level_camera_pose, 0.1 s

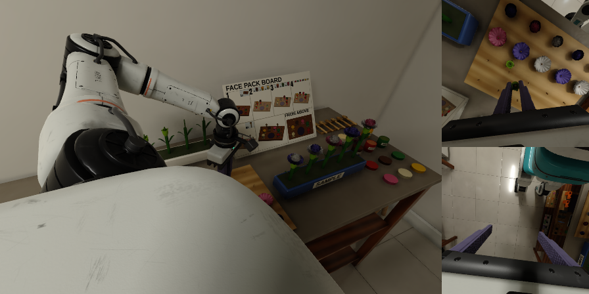R 305 230 -149, 0 100 0, -36 0 93, 128. L 13 536 481, 0 100 0, -49 0 -87, 19. Base. Head 69 39. Camera 603, 0 63 78, 100 0 0
R576558213500600500464500593128 L503634370500600500451500413019 B500500500 E500500

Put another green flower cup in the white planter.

L498626376500600500443500418000
